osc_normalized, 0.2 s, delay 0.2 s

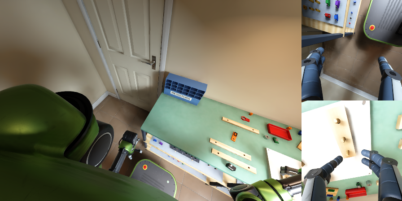R 476 -668 860, 17 1 -99, 13 99 3, 45, tips 0 -30 145, 12 31 146, -12 31 146. L 204 240 705, 26 4 -97, -95 -15 -26, 126, tips 0 75 145, 12 -74 147, -12 -74 147. Base. Camera 98 33 1577, 54 28 -79, 46 -89 0

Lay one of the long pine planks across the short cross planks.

[0.240, 0.031, 0.083, 0.081, -0.293, -0.254, 0.23, 0.000, 0.000, 0.000, 0.000, 0.000, 0.000, 0.000, 0.000, 0.000, 0.000, 0.000, 0.000, 0.000, 0.000, 0.000, -1.00, 0.000, 0.000, 0.000, 0.000, 0.000, 0.000, 0.000, 0.000, 0.000, 0.000, 0.000, 0.000]
